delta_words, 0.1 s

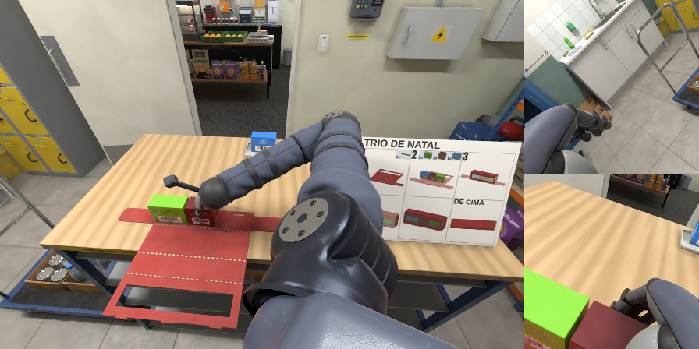R -195 519 448, -41 91 0, 1 1 100, 43, tips 15 16 124, 21 74 125, 4 73 126, -12 72 122, -28 71 109. L -567 407 -178, -22 97 10, 88 24 -40, 96, tips 16 13 123, 21 -106 124, 4 -106 125, -13 -107 122, -28 -104 102. Base. Head -66 40. Camera 1475, 0 65 76, 100 0 0

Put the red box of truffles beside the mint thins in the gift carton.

R near 1 close 15t500525495i500488498m501493499r500496499l501498500 L right 0i500500500m500500500 B500500500
